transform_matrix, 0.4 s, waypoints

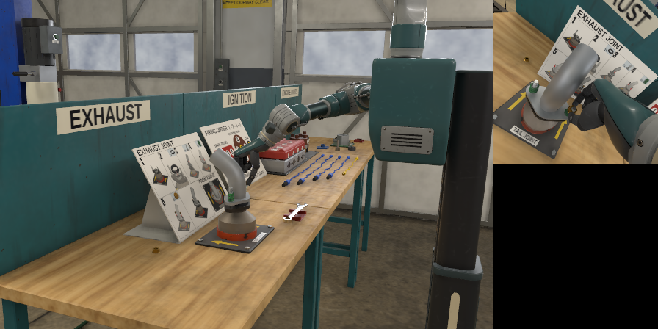R 497 -150 164, 3 10 -99, 99 11 4, 5, tips 15 33 124, 16 62 126, 6 44 74, -10 40 66, -21 39 59. Base. Camera -5 1110 491, 36 -91 -20, -93 -37 2
matrix: -0.108 0.994 0.026 0.497 0.989 0.105 0.100 -0.150 0.096 0.037 -0.995 0.164; gripper: 0.005; thumb: 0.015 0.033 0.124; index: 0.016 0.062 0.126; middle: 0.006 0.044 0.074; ring: -0.010 0.040 0.066; little: -0.021 0.039 0.059
base: 0.000 0.000 0.000

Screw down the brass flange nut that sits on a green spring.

matrix: 0.670 0.742 0.028 0.497 0.737 -0.669 0.097 -0.150 0.090 -0.044 -0.995 0.163; gripper: 0.000; thumb: 0.017 0.044 0.121; index: 0.017 0.049 0.121; middle: 0.006 0.044 0.069; ring: -0.010 0.040 0.061; little: -0.021 0.040 0.056
